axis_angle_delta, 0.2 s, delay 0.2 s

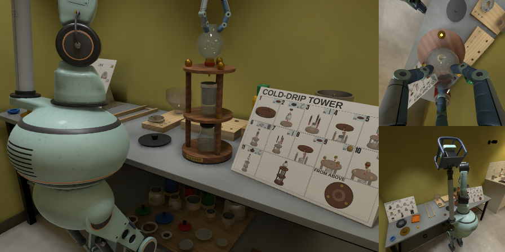R 297 -254 453, 2 0 -100, 100 0 2, 38, tips 0 -26 146, 24 14 146, -23 13 146. Base. Camera -594 -742 473, 79 51 -34, 54 -84 0

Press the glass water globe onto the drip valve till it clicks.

position: 0.0 0.0 0.3; gripper: 2.3; thumb: 0.1 1.5 -0.6; index: -2.4 -1.2 -1.2; middle: 2.3 -1.1 -1.1
base: 0.0 0.0 0.0
